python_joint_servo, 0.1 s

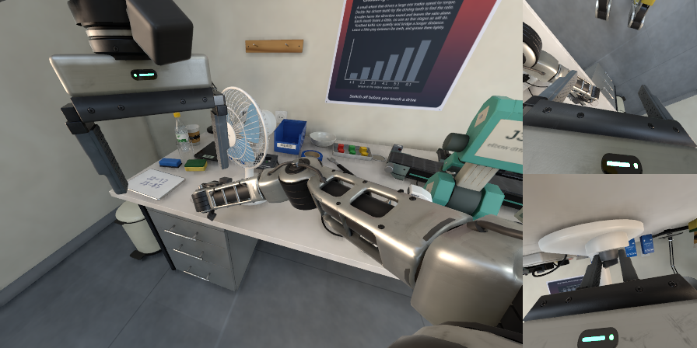R joints 77 8 -112 53 27 -81 115, 661 -200 53, 64 -64 -43, 71 71 0, 31. L joints 113 7 -72 89 -66 109 -90, 340 -28 362, 0 0 -100, 0 100 0, 110. Torso joints 312. Camera 119 -39 484, 74 -37 -56, -44 -90 0
right.servo_j([1.339, 0.131, -1.951, 0.923, 0.473, -1.409, 2.008])
right.gripper.move(0.031)
left.servo_j([1.973, 0.127, -1.264, 1.561, -1.151, 1.907, -1.572])
left.gripper.move(0.110)
torso.move(0.312)

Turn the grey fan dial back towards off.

right.servo_j([1.310, 0.042, -1.923, 0.758, 0.497, -1.441, 1.995])
right.gripper.move(0.027)
